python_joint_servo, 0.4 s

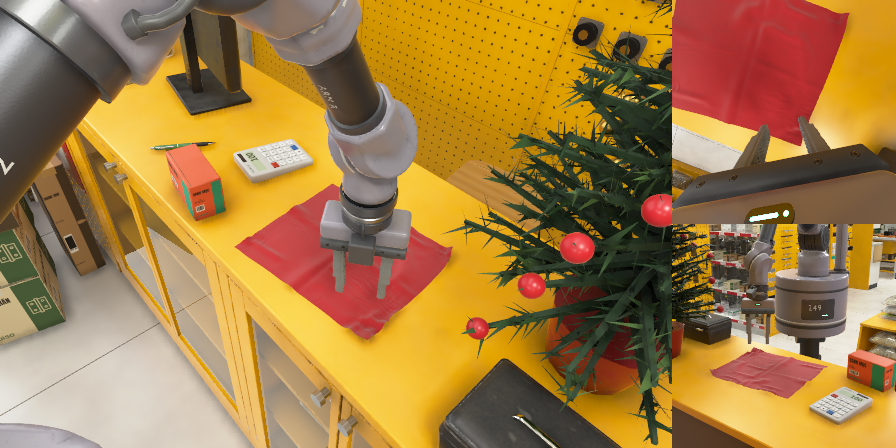R joints 33 51 95 -7 35 -37, 463 -280 1045, 7 -2 -100, -13 -99 1, 50. Torso joints 355. Camera 8 -246 1580, 74 1 -68, 5 -100 4
arm.servo_j([0.584, 0.883, 1.657, -0.119, 0.618, -0.646])
arm.gripper.move(0.050)
torso.move(0.355)

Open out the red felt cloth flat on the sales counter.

arm.servo_j([0.629, 0.869, 1.753, -0.145, 0.593, -0.869])
